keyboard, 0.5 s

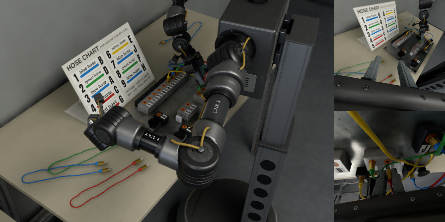R 173 1140 1474, 47 86 -17, 34 0 94, 13. L -163 904 977, 1 50 87, 100 0 -2, 40. Base. Camera 1232, 1 67 74, 100 -1 0

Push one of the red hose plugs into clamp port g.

R> a8 f6 s1 j1 x13
